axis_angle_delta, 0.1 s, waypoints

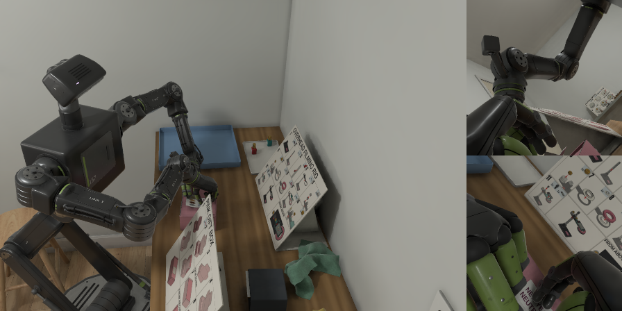R 383 200 84, -2 -2 -100, 69 72 -3, 10, tips 15 33 124, 23 59 125, 6 59 125, -10 40 66, -22 39 59. L 318 196 97, 44 -76 -47, -5 50 -86, 12, tips 14 -31 124, 23 -58 125, 6 -58 124, -10 -43 56, -22 -42 51. Base. Camera 904 -963 1142, -28 78 -56, 94 35 3

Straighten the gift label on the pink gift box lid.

right position: 0.0 -0.2 -0.6; rotation: -0.69 0.34 -0.64 0.4; gripper: 1.3; thumb: 0.0 0.0 0.0; index: 0.0 0.3 0.1; middle: 0.0 0.2 0.1; ring: 0.0 0.0 0.0; little: 0.0 0.0 0.0
left position: -0.4 0.0 0.2; rotation: 0.29 0.02 -0.96 0.4; gripper: 0.0; thumb: 0.3 -0.6 -0.2; index: 0.0 0.0 0.0; middle: 0.0 0.0 0.0; ring: 0.0 0.0 0.0; little: 0.1 0.1 0.0
base: 0.0 0.0 0.0
